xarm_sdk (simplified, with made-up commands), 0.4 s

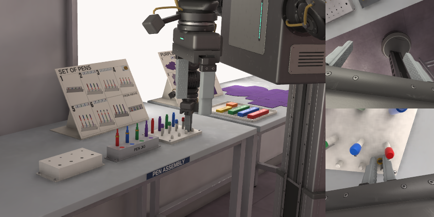R 47 -644 885, 0 0 -100, -59 -81 0, 13. L 434 414 1271, 0 0 -100, 0 -100 0, 110. Base. Camera 730 1197 1465, -29 -93 -25, -96 29 3
right.set_servo_cartesian([47.0, -643.9, 884.6, -180.0, 0.2, -36.3])
right.set_gripper_position(103)
left.set_servo_cartesian([434.0, 414.0, 1270.9, 180.0, 0.0, 0.0])
left.set_gripper_position(850)
base.move(0.0, 0.0, 0.0)

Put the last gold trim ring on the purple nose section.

right.set_servo_cartesian([47.3, -643.3, 893.4, -180.0, 0.2, -36.3])
right.set_gripper_position(3)
left.set_servo_cartesian([434.4, 413.7, 1270.9, 180.0, 0.0, 0.0])
base.move(0.1, 0.0, 0.0)
